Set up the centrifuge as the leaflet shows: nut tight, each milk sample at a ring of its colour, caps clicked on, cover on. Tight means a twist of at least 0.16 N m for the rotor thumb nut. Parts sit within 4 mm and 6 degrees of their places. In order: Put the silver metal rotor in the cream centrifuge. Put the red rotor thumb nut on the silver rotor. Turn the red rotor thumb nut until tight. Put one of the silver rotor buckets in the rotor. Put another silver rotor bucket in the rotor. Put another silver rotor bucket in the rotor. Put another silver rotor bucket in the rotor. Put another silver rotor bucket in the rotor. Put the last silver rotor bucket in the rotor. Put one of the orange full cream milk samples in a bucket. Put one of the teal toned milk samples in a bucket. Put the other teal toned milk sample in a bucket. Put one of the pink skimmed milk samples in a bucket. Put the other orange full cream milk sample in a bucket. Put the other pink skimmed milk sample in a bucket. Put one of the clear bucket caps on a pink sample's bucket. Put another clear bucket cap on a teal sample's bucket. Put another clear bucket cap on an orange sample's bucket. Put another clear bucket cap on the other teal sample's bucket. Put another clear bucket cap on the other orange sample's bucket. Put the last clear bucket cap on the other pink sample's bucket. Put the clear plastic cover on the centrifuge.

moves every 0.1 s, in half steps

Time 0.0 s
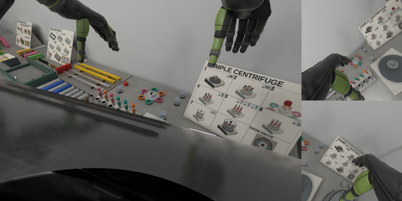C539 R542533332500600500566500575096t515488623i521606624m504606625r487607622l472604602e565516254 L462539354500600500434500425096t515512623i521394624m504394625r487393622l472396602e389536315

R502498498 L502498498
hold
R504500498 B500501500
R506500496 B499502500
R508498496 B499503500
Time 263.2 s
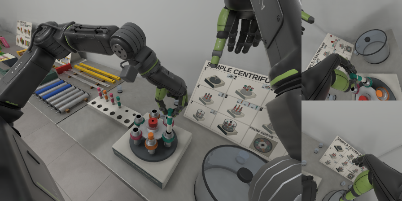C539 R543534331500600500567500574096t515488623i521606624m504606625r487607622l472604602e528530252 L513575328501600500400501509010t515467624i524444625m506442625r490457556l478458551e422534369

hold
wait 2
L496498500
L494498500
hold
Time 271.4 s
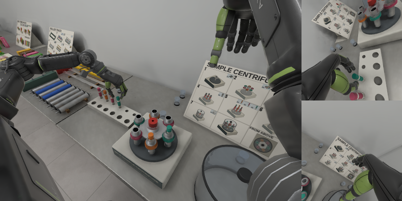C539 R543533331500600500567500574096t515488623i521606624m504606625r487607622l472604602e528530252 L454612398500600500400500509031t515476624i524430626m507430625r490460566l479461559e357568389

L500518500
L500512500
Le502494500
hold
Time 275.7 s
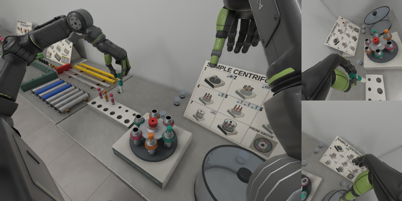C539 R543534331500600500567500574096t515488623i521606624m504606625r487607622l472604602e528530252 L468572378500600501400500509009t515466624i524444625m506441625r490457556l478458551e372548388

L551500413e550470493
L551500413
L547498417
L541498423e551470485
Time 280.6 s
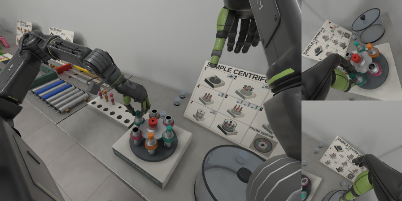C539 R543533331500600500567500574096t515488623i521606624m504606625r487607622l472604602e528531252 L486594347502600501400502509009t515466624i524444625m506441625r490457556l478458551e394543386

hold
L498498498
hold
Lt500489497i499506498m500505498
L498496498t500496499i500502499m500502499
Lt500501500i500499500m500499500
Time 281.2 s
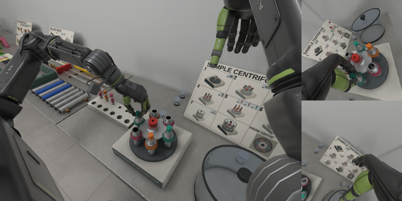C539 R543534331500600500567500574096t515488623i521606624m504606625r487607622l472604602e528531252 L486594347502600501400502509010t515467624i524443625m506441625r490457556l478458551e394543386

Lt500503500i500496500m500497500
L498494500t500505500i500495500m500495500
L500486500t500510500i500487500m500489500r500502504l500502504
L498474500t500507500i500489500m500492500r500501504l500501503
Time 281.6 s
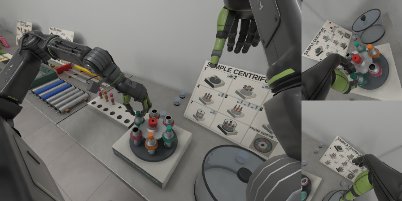C539 R543534331500600500567500574096t515488623i521606624m504606625r487607622l472604602e528531252 L486593347502600501400502509026t515474624i524434625m506433625r490458558l478459552e394543385

L496460502i500493500r500502507l501502506
L491452511l500501503
L474464534r500500504
L456482557r500500502l500500502e443514514
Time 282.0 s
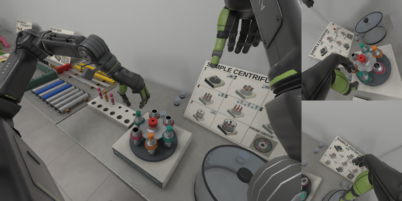C539 R543534331500600500567500574096t515488623i521606624m504606625r487607622l472604602e528531252 L483585352502600501400502509032t515477624i524430625m506430625r490459564l478461556e390542386

L443494574498500502500r500500502
L437498582
L437502586r500500502l500500502
L437500584e430532502
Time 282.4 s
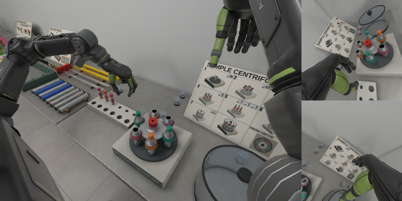C539 R543534331500600500567500574096t515488623i521606624m504606625r487607622l472604602e528530252 L470585370502600500400502509032t515477624i524430625m506430625r490459566l478461559e374549389

L437498582
L437496580500500502500
L439498580
L441496578e455520493
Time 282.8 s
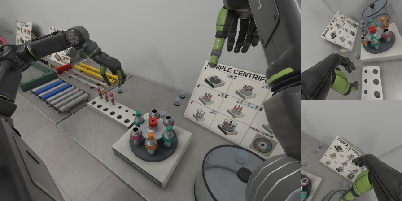C539 R543533331500600500567500574096t515488623i521606624m504606625r487607622l472604602e528530252 L458585385501600500400501509032t515477624i524430625m506430625r490459566l478461560e361556388

L443498580
L445506578500500502500
L452534567
L463560554
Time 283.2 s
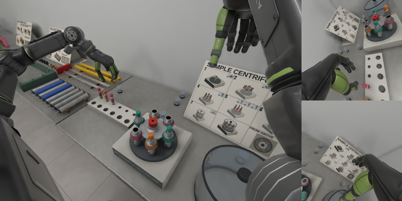C539 R543533331500600500567500574096t515488623i521606624m504606625r487607622l472604602e528530252 L446590403500600499400500509032t515477624i524430625m506430625r490459566l478461560e354561387

L478574531
L491574511e486520497
L498564500
L502550498
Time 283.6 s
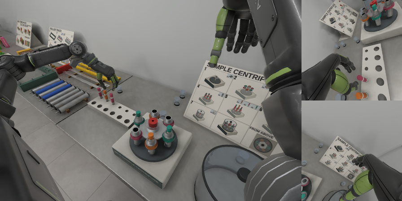C539 R543533331500600500567500574096t515488623i521606624m504606625r487607622l472604602e528531252 L444605406500600500400500509032t515477624i524430625m506430625r490459566l478461560e350566386

L502540496
L500530496
L500524496
L502522496
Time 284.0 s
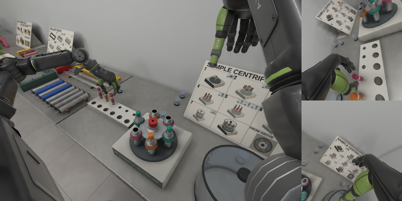C539 R543533331500600500567500574096t515488623i521606624m504606625r487607622l472604602e528531252 L444612406500600500400500509032t515477624i524430625m506430625r490459566l478461560e349568386

L502520498
L502514498
L500508498
hold
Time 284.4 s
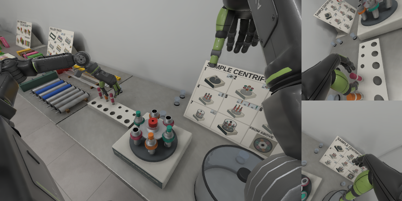C539 R543533331500600500567500574096t515488623i521606624m504606625r487607622l472604602e528531252 L444615406500600500400500509032t515477624i524430625m506430625r490459566l478461560e350569386

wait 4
L502496496
hold
hold
hold
Lt500496500i500505500m500504500
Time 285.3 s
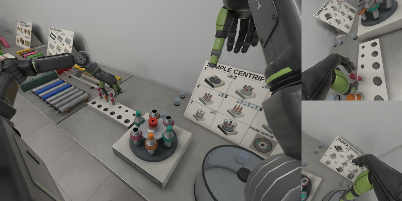C539 R543533331500600500567500574096t515488623i521606624m504606625r487607622l472604602e528531252 L444615406500600500400500509032t515477624i524430625m506430625r490459566l478461560e350569386

hold
Lt500496500m500504500
Lt500496500i500505500m500505500
Li500505500
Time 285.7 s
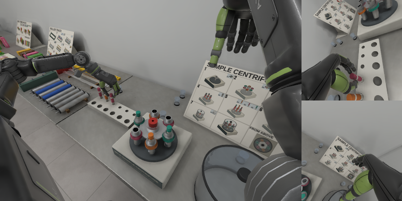C539 R543533331500600500567500574096t515488623i521606624m504606625r487607622l472604602e528531252 L444615406500600500400500509022t515472624i524436625m506435625r490459566l478461560e350569386

Lt500497500i500505500m500505500
Lt500496500i499505500m500505500
Li499505500m500505500
Lt500496500i500505500m500505500
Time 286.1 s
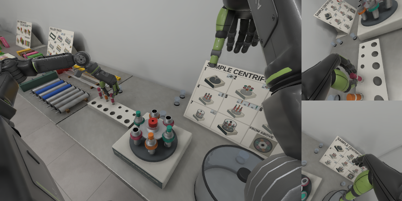C539 R543533331500600500567500574096t515488623i521606624m504606625r487607622l472604602e528531252 L444615406500600500400500509013t515469624i524442626m506441625r490459566l478461560e350569386

Lt500501500m500499500
Lt501494498i500502499m500502499r500500499
Lt501487496i499504498m500505497r500500497l501500498
Lt502485496i498504498m500506497
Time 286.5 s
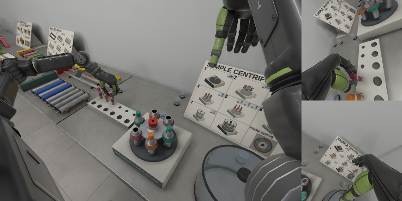C539 R543533331500600500567500574096t515488623i521606624m504606625r487607622l472604602e528531252 L444615406500600500400500509011t515468624i524443625m506441625r490459565l478461559e350569386

Lt501489497r500500497l501500497
Li499505498r500500497
L500492498i499506498l501500498
L500482498t501489497m499506498r500500497l500500498
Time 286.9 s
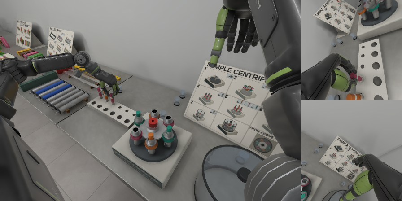C539 R543533331500600500567500574096t515488623i521606624m504606625r487607622l472604602e528531252 L444615406500600500400500509010t515467624i524443625m507441625r490459562l479461556e350569386

L500472496r500500497l500500498
L500468496t501488497l500500498
L500466496r500499497l500499498
L502464498t501488496i499507497m500507497l500499498
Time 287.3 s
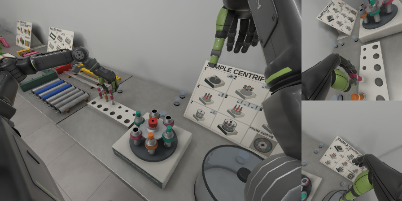C539 R543533331500600500567500574096t515488623i521606624m504606625r487607622l472604602e528531252 L444609406500600500400500509010t515467624i524443625m506441625r490459559l479460553e350568386

L502456498l500499498
L500448496t501487496r499499498e506478500
L500438496i498506498l500499499
L500428498
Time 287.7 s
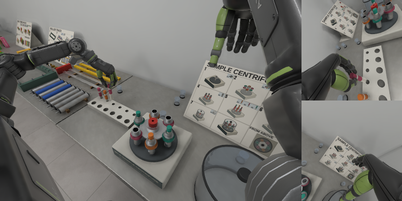C539 R543533331500600500567500574096t515488623i521606624m504606625r487607622l472604602e528530252 L444598406500600500400500509009t515467624i524444625m506442625r490458556l479459551e351564386

L500416498t501486496r500499499
L500408498i498507498
L507404492
L521406481t501486495m500508496e536454502
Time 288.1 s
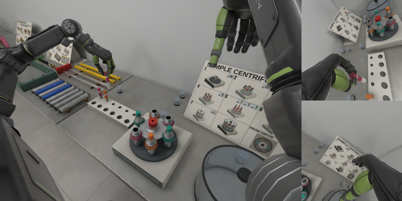C539 R543533331500600500567500574096t515488623i521606624m504606625r487607622l472604602e528530252 L445580405500600500400500509009t515467624i523443625m506442625r490457556l478458551e355558387

L540420463
L559442446
L570466435
L574484431e552468499
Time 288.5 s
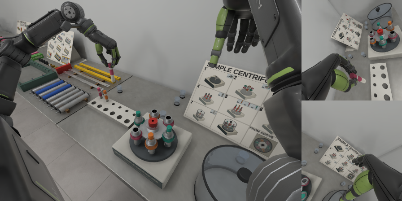C539 R543534331500600500567500574096t515488623i521606624m504606625r487607622l472604602e528530252 L456567396500600500400500509009t515467624i523443625m507442625r490457556l478458551e366550387

L576494429
L576496431
L576496433
L576498433e563472490
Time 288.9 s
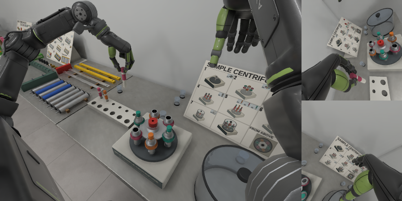C539 R543533331500600500567500574096t515488623i521606624m504606625r487607622l472604602e528531252 L473566381500600500400500509009t515467624i523443625m507442625r490457556l478458551e379544387

L576500431502500498500
L578498427
L578498427e575476479
L576500429
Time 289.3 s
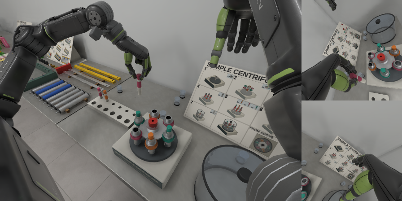C539 R543533331500600500567500574096t515488623i521606624m504606625r487607622l472604602e528530252 L490567366500600501400500509009t515467624i523444625m507442625r490457556l478458551e394538383

L574500431
L572500433e576482465
L568498438
L561498444
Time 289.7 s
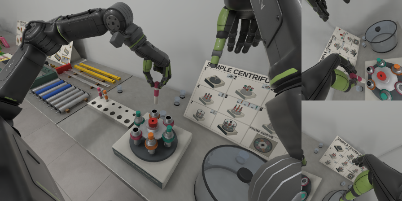C539 R543534331500600500567500574096t515488623i521606624m504606625r487607622l472604602e528530252 L506567352500600501400500509009t515467624i523444625m507442625r490457556l478458551e410534376

L549502455
L536510466
L521518477e521500487
L505524490
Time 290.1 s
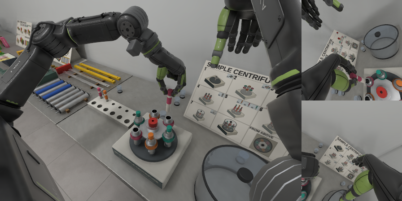C539 R543534331500600500567500574096t515488623i521606624m504606625r487607622l472604602e528530252 L515569344500600501400500509009t515467624i523444625m507442625r490457556l478458551e419534371

L498522498
L496518502500500498500
L498512502
L498508502
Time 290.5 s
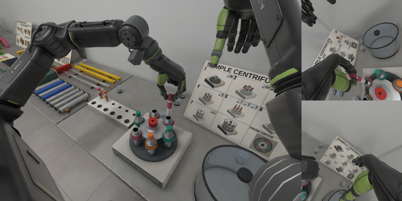C539 R543534331500600500567500574096t515488623i521606624m504606625r487607622l472604602e528530252 L515574344501600501400501509009t515467624i523444625m507442625r490457556l478458551e419535372

L496506500
L496502500
hold
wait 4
L494498500
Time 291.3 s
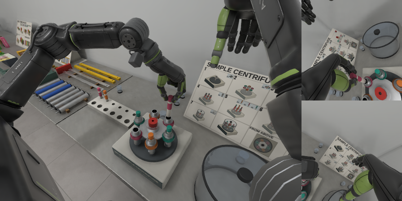C539 R543534331500600500567500574096t515488623i521606624m504606625r487607622l472604602e528530252 L515575344501600501400501509009t515467624i523444625m507442625r490457556l478458551e419535372

hold
hold
hold
L496500500
L494502500498500498500
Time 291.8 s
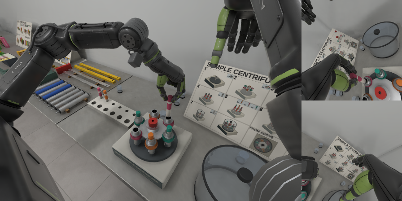C539 R543534331500600500567500574096t515488623i521606624m504606625r487607622l472604602e528530252 L515575345501600501400501509009t515467624i523444625m507442625r490457556l478458551e419535372

L494502500
L496502500498500496500
L496504500498500496500
L496506500498500498500
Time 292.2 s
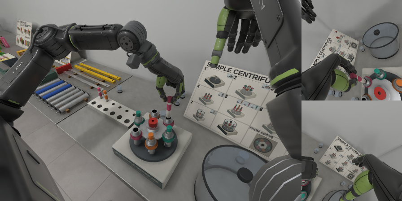C539 R543534331500600500567500574096t515488623i521606624m504606625r487607622l472604602e528530252 L515576345503600499400503509009t515467624i523444625m507442625r490457556l478458551e418536374

L496508500
L496508500
L496508500
L498506498
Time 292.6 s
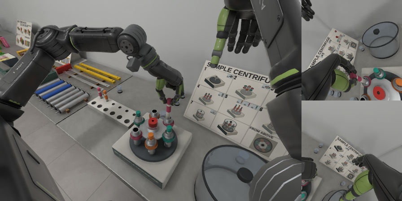C539 R543534331500600500567500574096t515488623i521606624m504606625r487607622l472604602e528530252 L515578345503600499400503509009t515467624i523444625m507442625r490457556l478458551e417537374

L498504498
hold
hold
hold
L496504500
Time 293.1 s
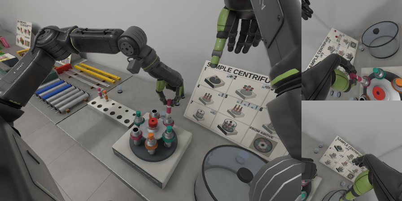C539 R543534331500600500567500574096t515488623i521606624m504606625r487607622l472604602e528530252 L515579344503600499400503509009t515467624i523444625m507442625r490457556l478458551e418538374

L496514500
L496524500
L496528500e500506504
L496530500t500486496i499507497m499507497
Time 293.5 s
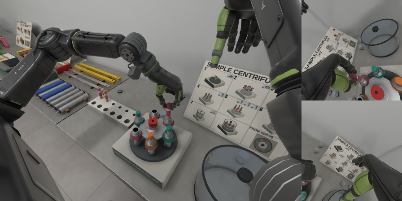C539 R543534331500600500567500574096t515488623i521606624m504606625r487607622l472604602e528530252 L514584345503600499400503509009t515467624i523444625m507442625r490457556l478458551e418539375

L498528500
L498530500
L498526498
L496520498
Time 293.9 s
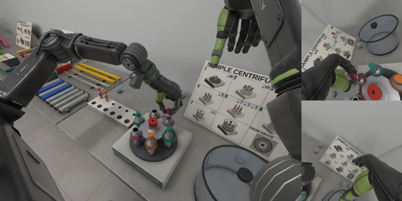C539 R543534331500600500567500574096t515488623i521606624m504606625r487607622l472604602e528530251 L515591345503600499400503509009t515467624i524444625m506442625r490457556l478458551e418541377

L496514498
L498510500
L498508500
L498506500
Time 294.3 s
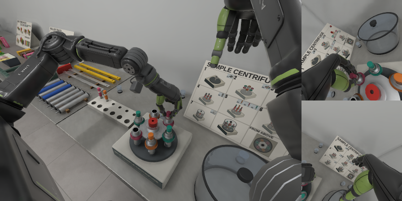C539 R543534331500600500567500574096t515488623i521606624m504606625r487607622l472604602e528530251 L515594345503600499400503509009t515467624i524444625m506442625r490457556l478458551e418542377

L498506498
hold
L496500498
L496500500
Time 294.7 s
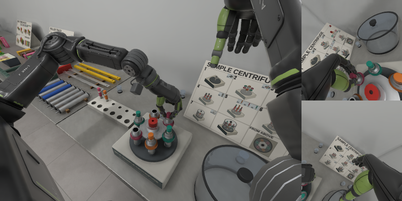C539 R543534331500600500567500574096t515488623i521606624m504606625r487607622l472604602e528530251 L515594344503600499400503509009t514467624i524444625m506442625r490457556l478458551e419543377

hold
Lt501489497i499504499m500505498
Lt500496499i500501499m500502499
L498498500t500501500i500499500m500499500
Lt500503500i500497500m500497500
Lt500505500i500495500m500495500
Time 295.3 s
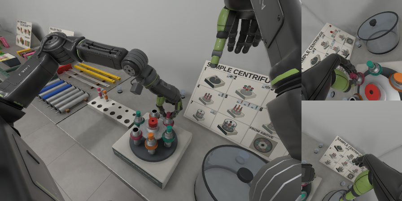C539 R543534331500600500567500574096t515488623i521606624m504606625r487607622l472604602e528530252 L515594345503600499400503509013t515469624i524442625m506440625r490457556l478458551e419543377

Lt500511500i501487500m500488500r500500503l500501501
Lt500507500i500489500m500491500r500501504l501502505
Lr500502507l500501504
Lt501500500i499498500m500499500r500501504l500501503
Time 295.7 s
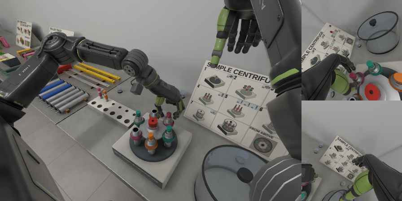C539 R543534331500600500567500574096t515488623i521606624m504606625r487607622l472604602e528530252 L515595344503600499400503509032t514477624i524430625m506430625r490459560l479460555e419543377

Lr500500504l500500502
Lr500500502
L496496500r500500502l500500502
L496494500r500500502
L496484498r500500502l500500502e498492496
